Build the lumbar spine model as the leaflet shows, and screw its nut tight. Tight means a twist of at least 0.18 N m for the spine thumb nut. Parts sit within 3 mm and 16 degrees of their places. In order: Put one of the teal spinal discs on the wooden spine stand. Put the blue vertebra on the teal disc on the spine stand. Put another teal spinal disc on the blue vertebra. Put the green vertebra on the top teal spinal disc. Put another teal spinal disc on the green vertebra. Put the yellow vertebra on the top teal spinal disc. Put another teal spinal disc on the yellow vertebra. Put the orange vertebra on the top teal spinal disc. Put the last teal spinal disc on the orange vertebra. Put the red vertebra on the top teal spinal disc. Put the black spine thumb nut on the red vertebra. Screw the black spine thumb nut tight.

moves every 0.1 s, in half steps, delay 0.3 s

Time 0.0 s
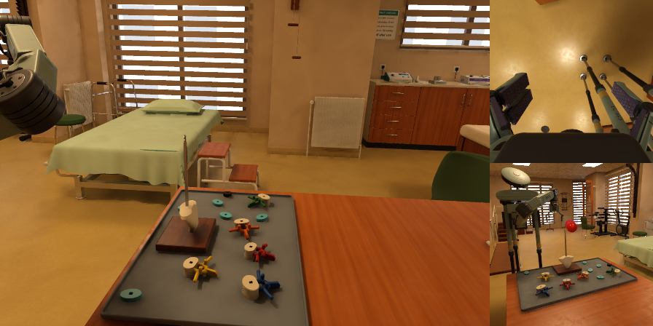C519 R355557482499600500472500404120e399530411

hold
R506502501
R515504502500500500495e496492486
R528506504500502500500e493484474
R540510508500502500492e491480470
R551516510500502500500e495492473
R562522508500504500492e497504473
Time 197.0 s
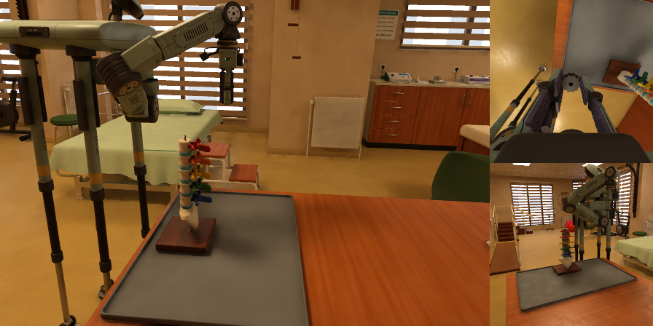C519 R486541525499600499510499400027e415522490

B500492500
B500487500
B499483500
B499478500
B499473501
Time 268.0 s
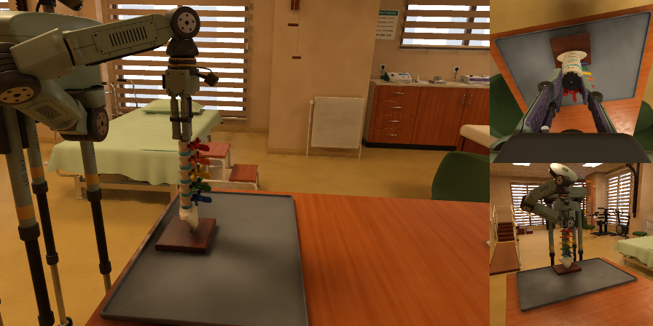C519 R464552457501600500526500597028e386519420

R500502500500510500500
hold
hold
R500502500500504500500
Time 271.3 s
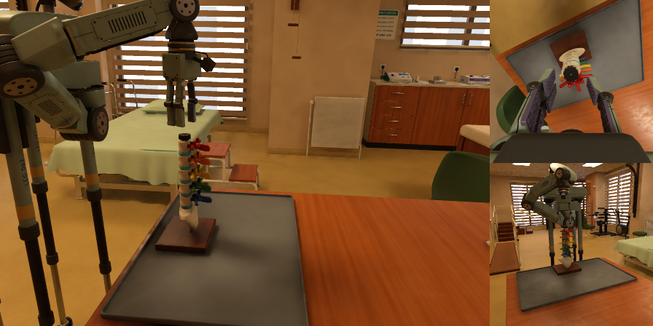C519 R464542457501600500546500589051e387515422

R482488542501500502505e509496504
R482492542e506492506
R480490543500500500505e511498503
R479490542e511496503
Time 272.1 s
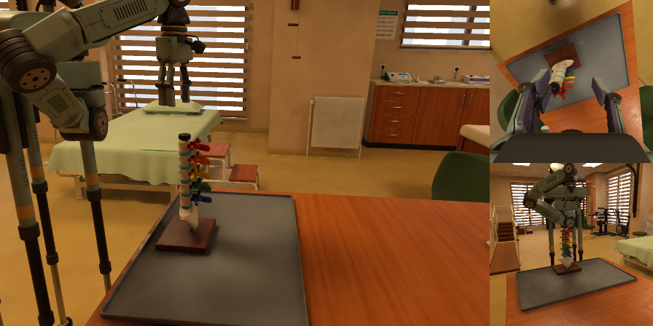C519 R456534474501600499546500589067e391512424

R493498516e515508498
Re510508496
R498500501
hold
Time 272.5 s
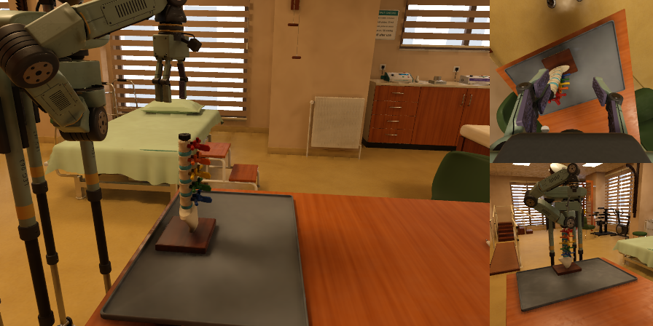C519 R453533480500600500546500589069e392510426

hold
hold
hold
hold
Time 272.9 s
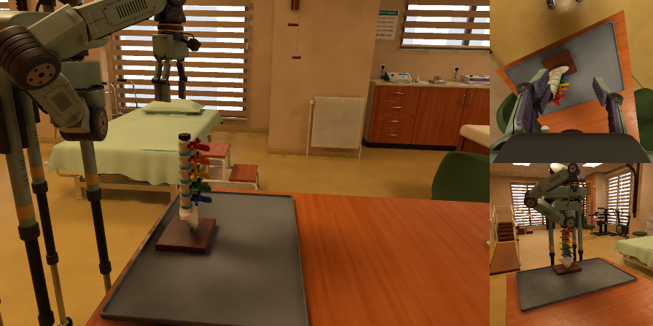C519 R453533481500600500546500589069e393511425

hold
hold
hold
hold
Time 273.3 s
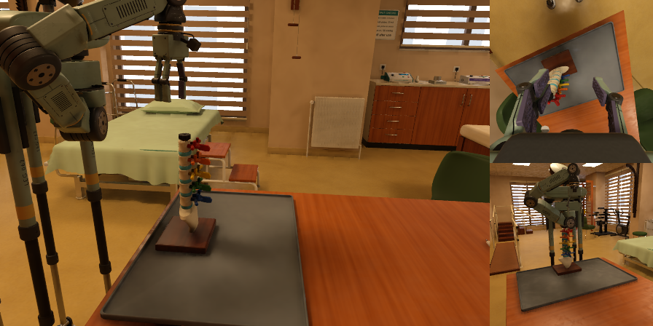C519 R453533481500600500546500589069e393511425

done
